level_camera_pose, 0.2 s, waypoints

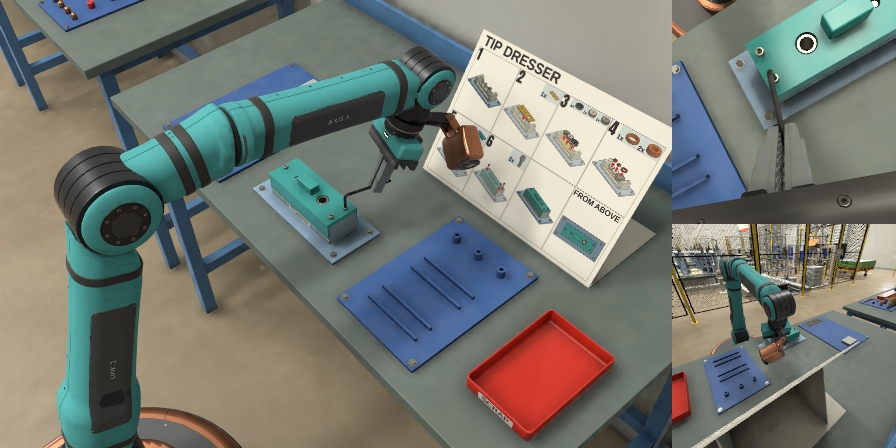R 10 917 972, -39 91 -16, -36 1 93, 4. Camera 1018, -5 72 69, 100 7 0
R503729493461591484464501593004

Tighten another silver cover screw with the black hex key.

R504730488459591493488503599000
